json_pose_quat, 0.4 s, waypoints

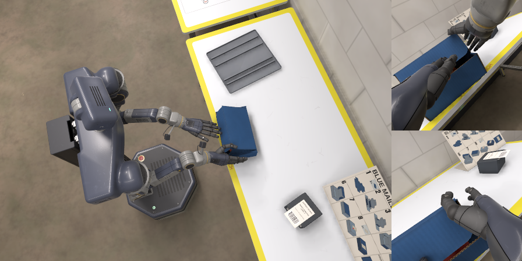R 492 -122 914, 66 54 -53, 61 -79 -5, 50, tips 68 78 82, 27 144 96, 4 142 112, -14 121 116, -31 104 102. L 384 -19 870, 32 -32 -89, -80 41 -43, 30, tips 56 -104 74, 27 -143 97, 4 -154 101, -17 -146 96, -39 -121 88. Base. Camera 351 -514 2353, 0 34 -94, 95 -30 -10
{"right": {"position": [0.492, -0.122, 0.914], "rotation": [0.177, -0.831, -0.269, -0.454], "gripper": 0.050, "thumb": [0.068, 0.078, 0.082], "index": [0.027, 0.144, 0.096], "middle": [0.004, 0.142, 0.112], "ring": [-0.014, 0.121, 0.116], "little": [-0.031, 0.104, 0.102]}, "left": {"position": [0.384, -0.019, 0.870], "rotation": [0.058, -0.496, 0.836, -0.226], "gripper": 0.030, "thumb": [0.056, -0.104, 0.074], "index": [0.027, -0.143, 0.097], "middle": [0.004, -0.154, 0.101], "ring": [-0.017, -0.146, 0.096], "little": [-0.039, -0.121, 0.088]}, "base": [0.000, 0.000, 0.000]}

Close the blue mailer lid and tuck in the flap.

{"right": {"position": [0.490, -0.117, 0.908], "rotation": [0.169, -0.829, -0.278, -0.454], "thumb": [0.066, 0.078, 0.082], "index": [0.027, 0.143, 0.096], "little": [-0.031, 0.106, 0.101]}, "left": {"position": [0.395, -0.022, 0.854], "rotation": [0.063, -0.494, 0.833, -0.240], "middle": [0.004, -0.154, 0.102], "ring": [-0.018, -0.143, 0.099], "little": [-0.040, -0.122, 0.086]}}
